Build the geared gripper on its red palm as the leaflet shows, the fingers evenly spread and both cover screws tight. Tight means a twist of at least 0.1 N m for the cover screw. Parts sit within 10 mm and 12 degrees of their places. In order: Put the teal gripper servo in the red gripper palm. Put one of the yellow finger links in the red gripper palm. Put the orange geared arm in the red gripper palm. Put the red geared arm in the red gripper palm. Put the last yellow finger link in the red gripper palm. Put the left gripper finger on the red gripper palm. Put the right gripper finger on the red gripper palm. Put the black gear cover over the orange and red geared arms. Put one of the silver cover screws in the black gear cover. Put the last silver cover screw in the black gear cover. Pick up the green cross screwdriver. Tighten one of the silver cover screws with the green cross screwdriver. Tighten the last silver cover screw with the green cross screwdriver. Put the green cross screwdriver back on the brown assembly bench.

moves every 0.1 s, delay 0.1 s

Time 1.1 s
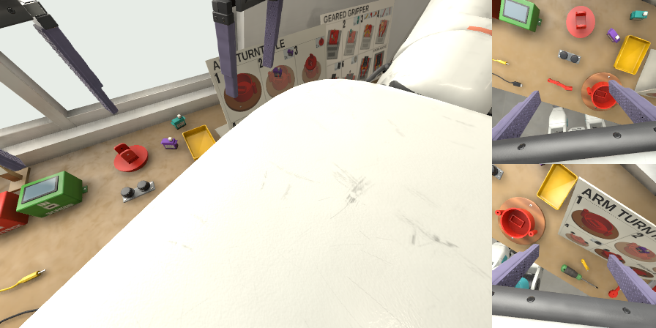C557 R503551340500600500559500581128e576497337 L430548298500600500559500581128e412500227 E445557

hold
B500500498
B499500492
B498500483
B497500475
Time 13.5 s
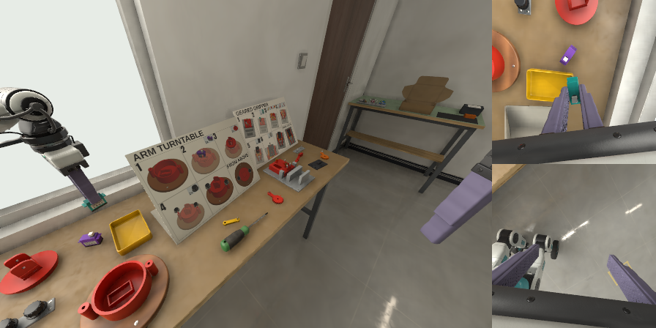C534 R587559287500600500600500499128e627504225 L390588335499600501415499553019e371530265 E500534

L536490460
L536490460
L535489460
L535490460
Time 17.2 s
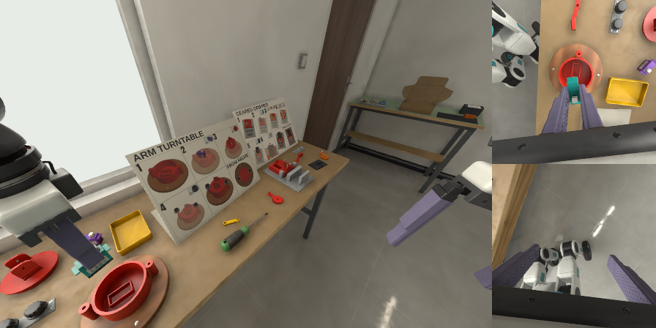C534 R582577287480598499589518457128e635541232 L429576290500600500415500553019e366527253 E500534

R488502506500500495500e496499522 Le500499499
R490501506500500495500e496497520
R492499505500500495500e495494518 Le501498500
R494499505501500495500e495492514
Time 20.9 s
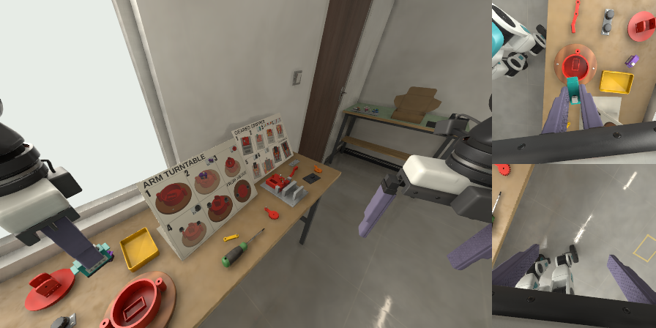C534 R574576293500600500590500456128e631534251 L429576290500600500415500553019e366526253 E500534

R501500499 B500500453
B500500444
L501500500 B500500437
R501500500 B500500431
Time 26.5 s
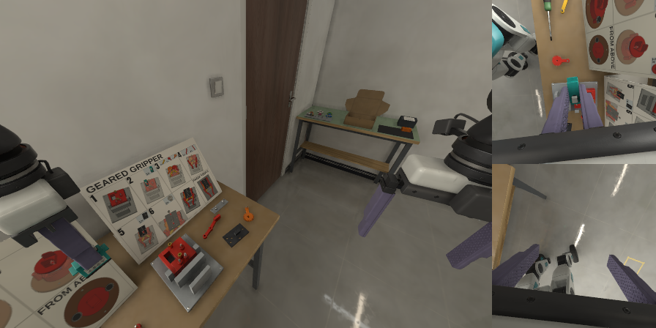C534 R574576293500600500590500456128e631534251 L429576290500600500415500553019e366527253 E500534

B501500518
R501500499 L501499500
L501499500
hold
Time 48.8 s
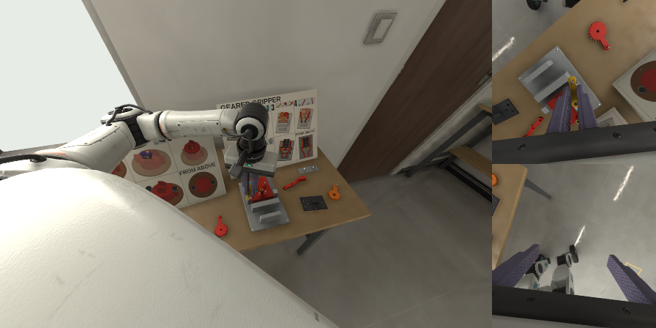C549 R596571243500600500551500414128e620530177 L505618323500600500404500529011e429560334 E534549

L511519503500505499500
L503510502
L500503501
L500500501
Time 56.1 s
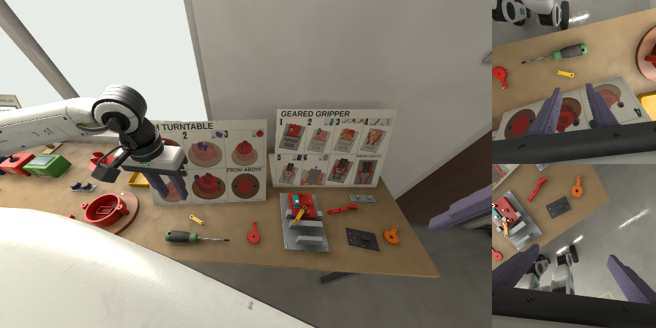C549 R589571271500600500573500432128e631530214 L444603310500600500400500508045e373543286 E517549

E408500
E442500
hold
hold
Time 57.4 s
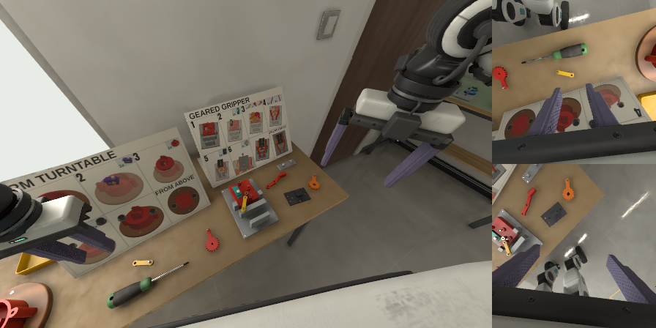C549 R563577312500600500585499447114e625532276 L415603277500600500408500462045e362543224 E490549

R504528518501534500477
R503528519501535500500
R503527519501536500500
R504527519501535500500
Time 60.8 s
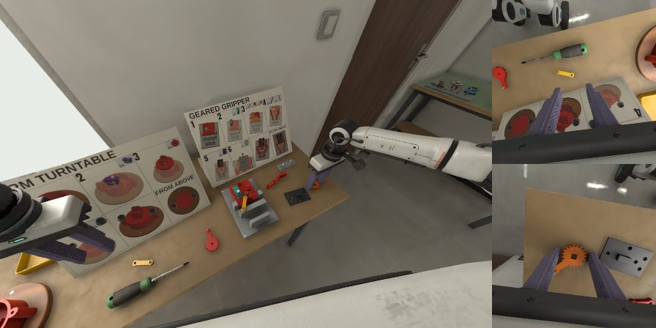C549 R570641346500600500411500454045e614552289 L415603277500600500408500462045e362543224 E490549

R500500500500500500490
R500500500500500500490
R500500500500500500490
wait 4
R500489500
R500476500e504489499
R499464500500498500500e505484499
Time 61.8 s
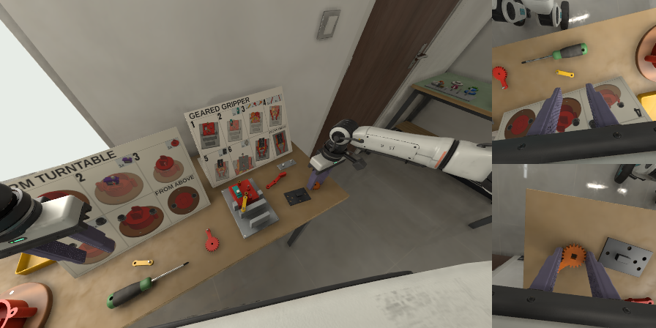C549 R570640346500600500411500454044e614552288 L415603277500600500408500462045e362543224 E490549

R495457498500494500500e504483500
R485464497500483499500
R477477495499472499500
R472489495499466500500
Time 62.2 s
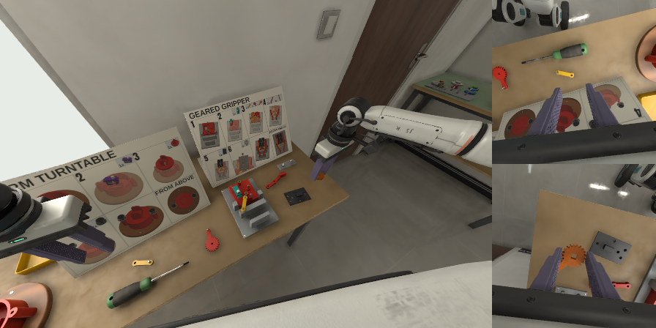C549 R567623345500600501418501443044e615545289 L415602277500600500408500462045e362543224 E490549

R470496495500465500500
R471500494500465500500
R471501494500465500500
R471501495500465500500
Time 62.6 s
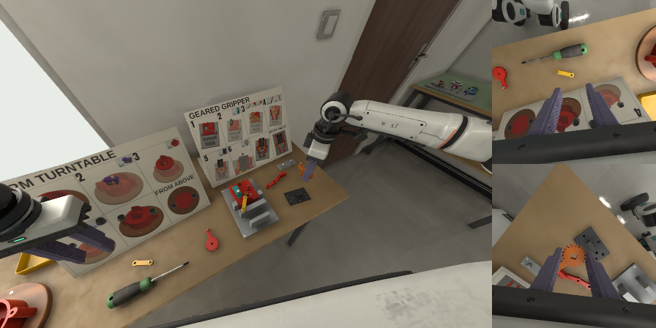C549 R554620343501600500458500409044e610545294 L415602277500600500408500462045e362543224 E490549

R471500495500465501500
R471500495500465501500
R471500494500465500500
R471500494500465500500
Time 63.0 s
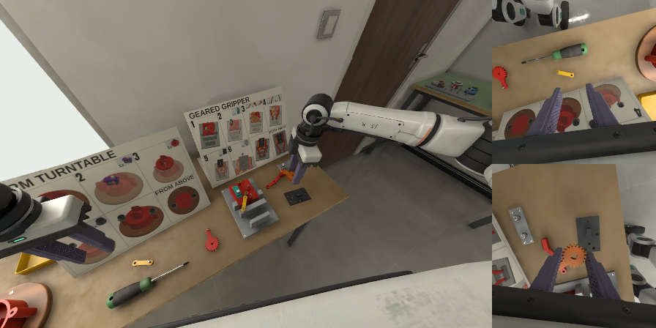C549 R541620341500600500512500401044e603546299 L415602277500600500408500462045e362543224 E490549

R471500495500465500500
R471500495500465500500e479497512
R471500494500465500500
R471500494500465500500
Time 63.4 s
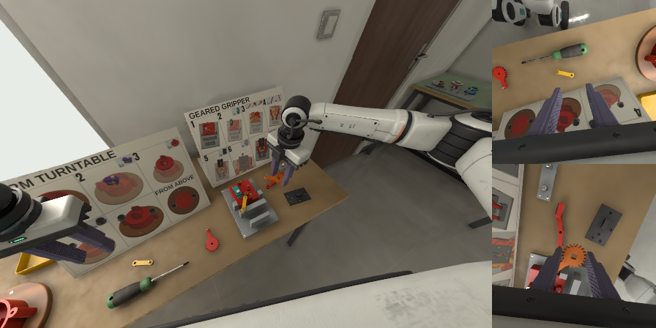C549 R528620339500600500562500421044e595546305 L415602277500600500408500462045e362543224 E490549

R471500495500465500500
R471500495500465501500
R472501495500465501500
R472501494500464500500
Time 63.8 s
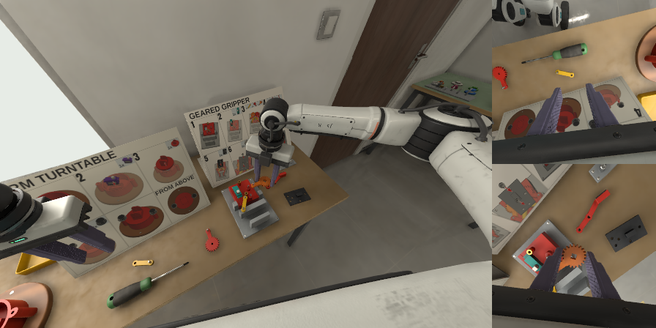C549 R515621336500600500594500465044e585546309 L415603277500600500408500462045e362543224 E490549

R471500494500465500500
R470500495501465500500
R471500495501465500500
R474502495500468500500
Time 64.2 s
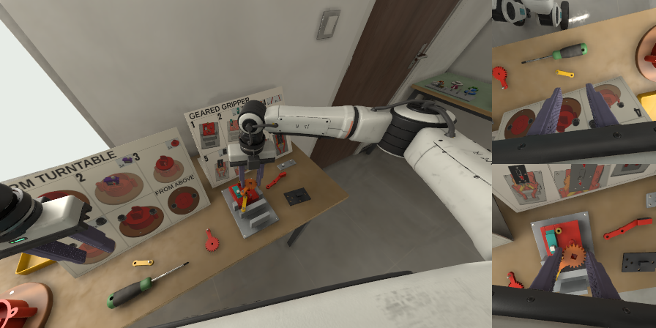C549 R502621334500600500598500519044e573546312 L415603277500600500408500462045e362543224 E490549

R478505496500473501500
R486511497500482501500
R494514499500491500500
R498510499
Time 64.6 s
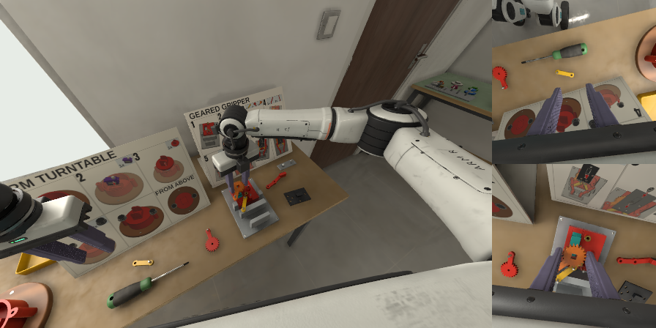C549 R493624332500600500583500556044e565547313 L415603277500600500408500462045e362543224 E490549

R499503500
hold
hold
R502503500
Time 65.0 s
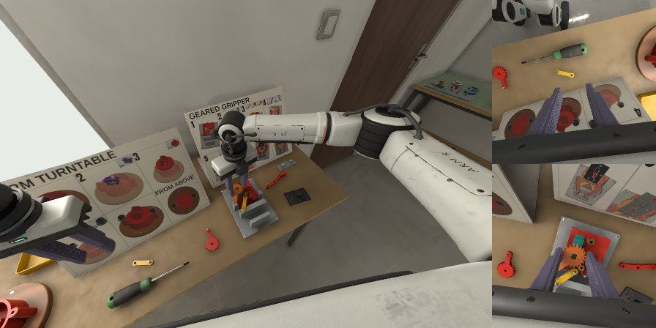C549 R492626332500600500581500559044e564548313 L415603277500600500408500462045e362543224 E490549

R503506500
R502507500
R501506500
hold
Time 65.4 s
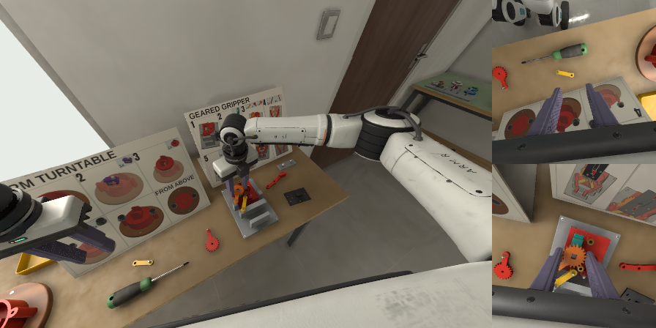C549 R493628332500600500581500559044e564549313 L415603277500600500408500462045e362543224 E490549

hold
R500500500
hold
R500501500
R500504500
R500506500
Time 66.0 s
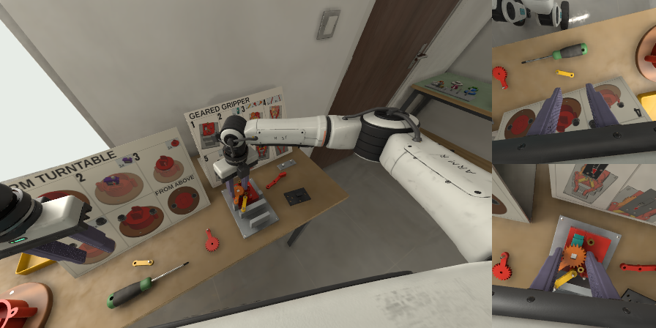C549 R493629332500600500581500559044e564550313 L415603277500600500408500462045e362543224 E490549

R500504500
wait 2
R500502500
R500501500500500500515
R500501500500500500507
hold
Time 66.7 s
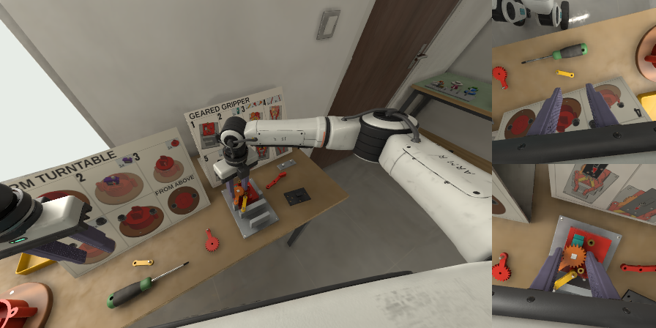C549 R493630332500600500581500559044e564550313 L415603277500600500408500462045e362543224 E490549

hold
hold
hold
hold
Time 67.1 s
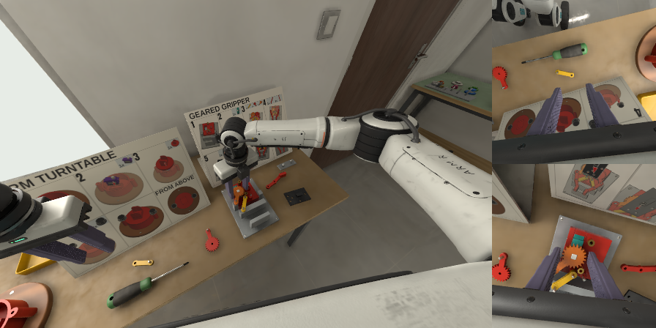C549 R493630332500600500581500558051e564550313 L415603277500600500408500462045e362543224 E490549

R500488500 L510504504500500500505
R502477500500501500500 L522509508500499500500
R515473502500504500500 L535514513
R531475502500507500500 L544518516500499500500
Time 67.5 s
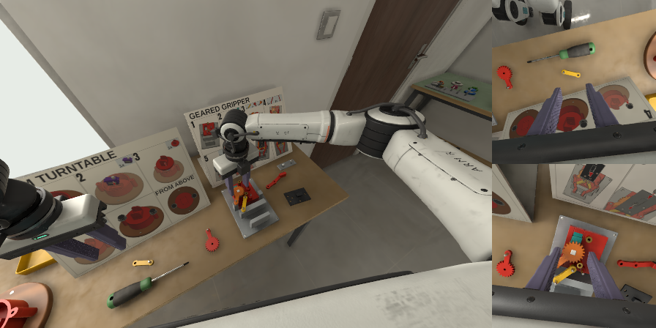C549 R494624332500600500582500557051e565548313 L422605279500600500408500461046e363546230 E490549

R545483504500510500500 L550520518500498500500
R553491504499512500500 L552520519
R556495504499513500500 L552520519501499500500e536524549
R556495505499514500500 L551520519501499500500e535512545
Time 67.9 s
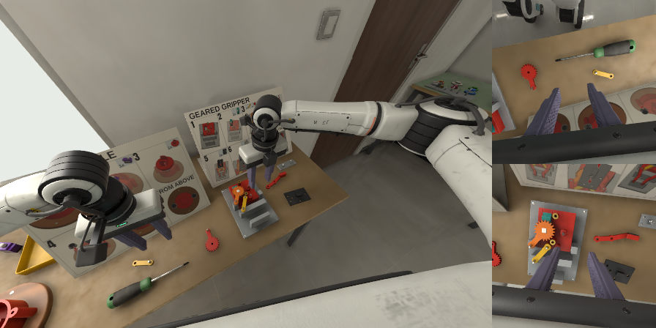C549 R515617334500600500590500543051e583544310 L444614287500600499409500459050e375560253 E490549

R556495505500514499500 L549519518501498499500e536509539
R556495505500513499500 L545517517e536511531
R555494505499513500500 L534513512e529510521
R555494504499513500500 L523509508e519505513
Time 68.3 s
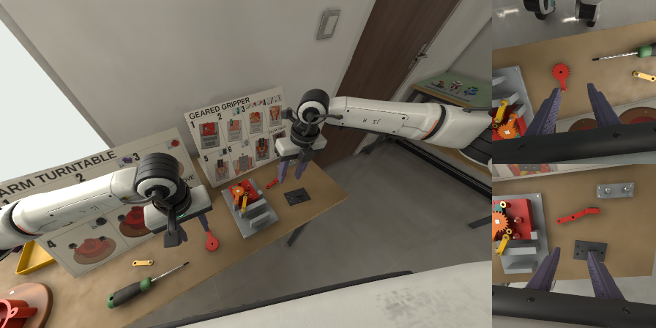C549 R540615336500600500597500523051e603542300 L465623294500600500410500457050e392566271 E490549

R553495504500512499500 L512505504e508503505
R548496504500511499500 L503501502
R537497503500509499500
R525498502500506499500 L499500500500499500500
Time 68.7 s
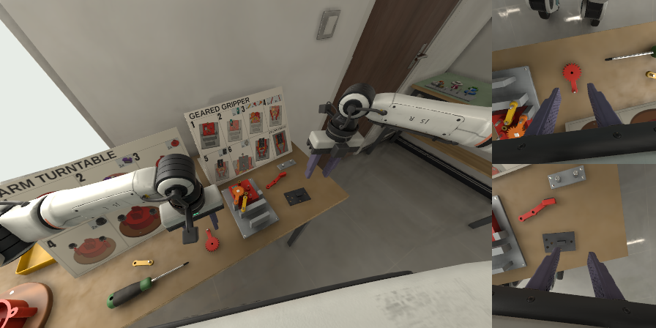C549 R560613337500600500600500507051e617539288 L469624296500600500410500457050e397568275 E490549

R512499501 L500500500
hold
R500500500
hold
L500501501500500500482
L499507504
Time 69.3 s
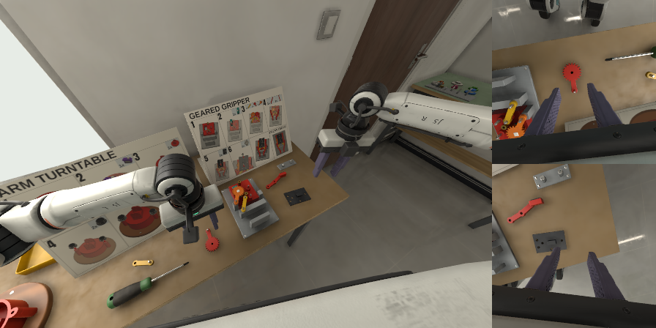C549 R567612337500600500600500502051e620539284 L469624296500600500410500457050e398568275 E490549

L498515506
L497523508
L497528509
L498525505
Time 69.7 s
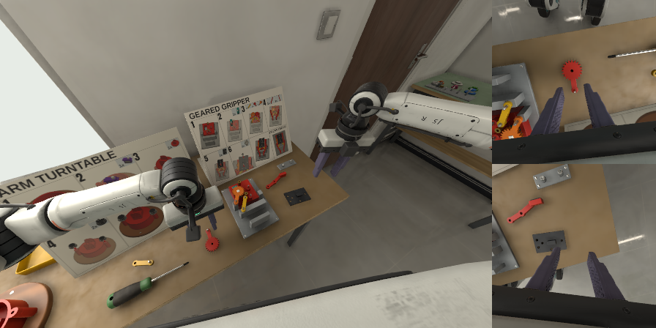C549 R567612337500600500600500502051e620539284 L468631298500600500410500457032e398570274 E490549

L500520501
L500515500
L500511500
hold
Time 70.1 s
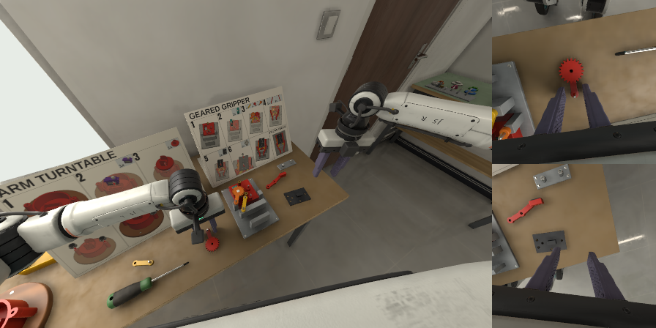C549 R567612337500600500600500502051e620539284 L468640300500600500410500457032e398573272 E490549

L500501500
L500500500500501500468
hold
L500500500500500500500
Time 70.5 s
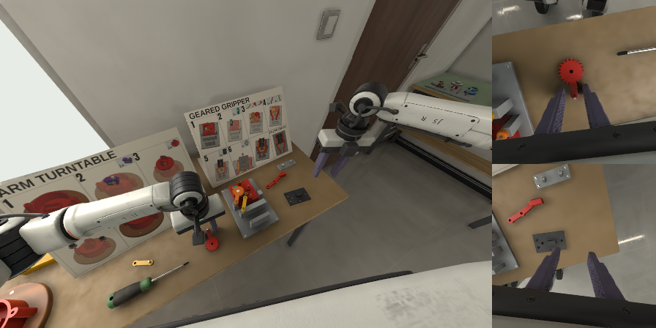C549 R567612337500600500600500502051e620539284 L468641300500600500410500457032e398574271 E490549

hold
hold
hold
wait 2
L500489500
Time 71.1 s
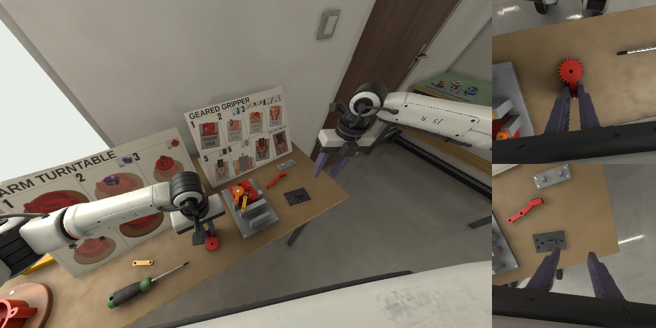C549 R567612337500600500600500502051e620539284 L468641300500600500410500457015e398574271 E490549

R500500500500501500500 L500477500
L501465501500501500500
L503458502500505500500
L510463507500517500500
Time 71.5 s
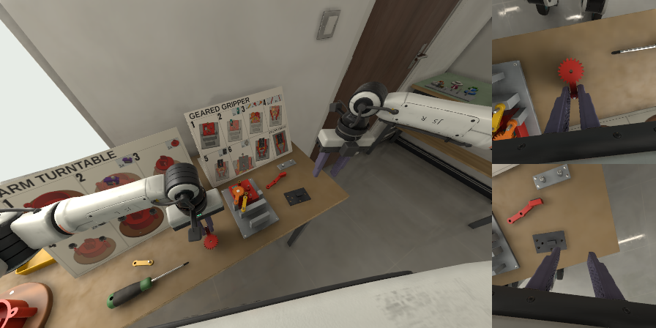C549 R567612337500600500600500501051e620539284 L468632300500600500409501458015e398570273 E490549

L517475513499528501500
L520487516499534501500
L521496516500535500500
L521500516501535499500
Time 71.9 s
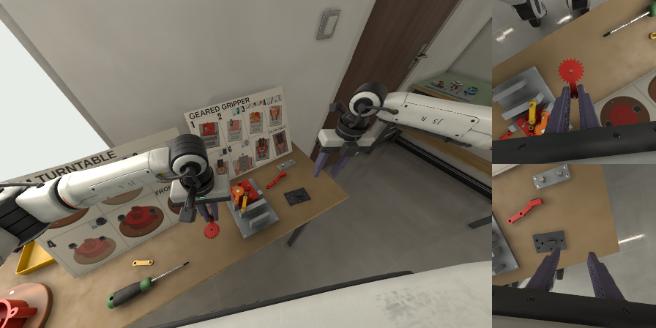C549 R567612337500600500600500501051e620539284 L474620305499600499400499494015e404563281 E490549

L520500516501535499500
L520500516501535499500
L520500516501535500500
L521500516500535500500
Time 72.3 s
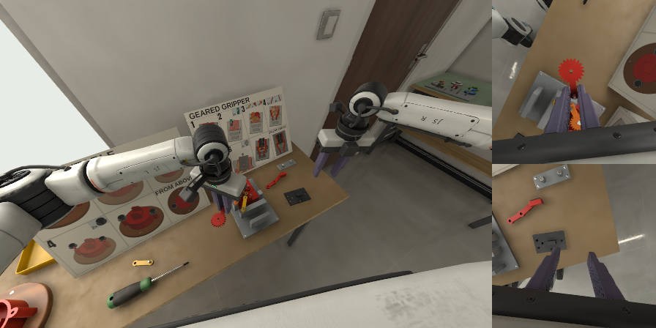C549 R567612337501600500600499501051e620539284 L484620312500600500412500547015e413559287 E490549

L521500517500535500500
L521500516501535499500
L521500516501535499500
L520500516500535500500
